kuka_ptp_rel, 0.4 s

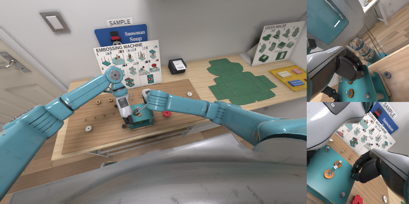R joints 38 24 -65 121 5 -95 67, 411 -58 135, 5 1 -100, 100 3 5, 18, tips 16 30 124, 24 63 125, 7 63 125. L joints 61 16 -72 82 97 -103 -102, 345 55 135, -5 -2 -100, 98 20 -6, 18, tips 15 -30 124, 24 -63 125, 6 -63 125. Torso joints 381. Base. Camera 112 -17 623, 52 -13 -85, -24 -97 0

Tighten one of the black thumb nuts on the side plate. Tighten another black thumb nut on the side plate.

R: PTP_REL {A1 -0.07, A2 -0.09, A3 -0.02, A4 -0.08, A5 -0.19, A6 -0.01, A7 0.01}
R: GRIP(3.8)
R: SET_thumb({thumb_x -1.5, thumb_y -11.4, thumb_z 3.3})
R: SET_index({index_x 1.7, index_y 6.6, index_z 2.1})
R: SET_middle({middle_x 0.2, middle_y 4.8, middle_z 2.3})
L: PTP_REL {A1 0.63, A2 0.19, A3 -0.98, A4 -0.09, A5 0.72, A6 0.70, A7 -0.18}
L: GRIP(3.7)
L: SET_thumb({thumb_x -0.5, thumb_y 12.9, thumb_z 4.1})
L: SET_index({index_x 1.1, index_y -5.6, index_z 1.9})
L: SET_middle({middle_x 0.0, middle_y -4.5, middle_z 2.1})
